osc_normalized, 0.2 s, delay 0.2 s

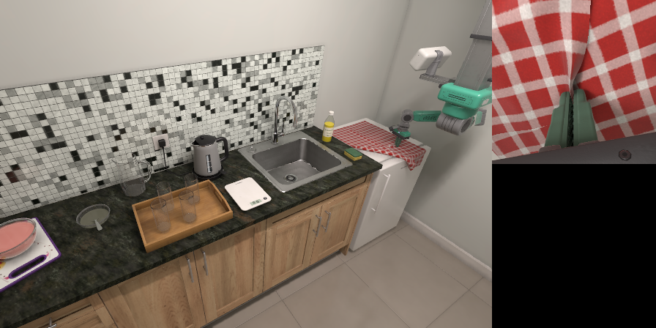R 331 -181 864, -1 0 -100, 98 -21 -1, 2. Base. Camera -566 1566 1837, 72 -41 -57, -50 -87 -1

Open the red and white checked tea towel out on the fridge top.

[-0.048, 0.068, 0.175, -0.001, -0.004, -0.098, 0.98, 0.000, 0.000, 0.000]
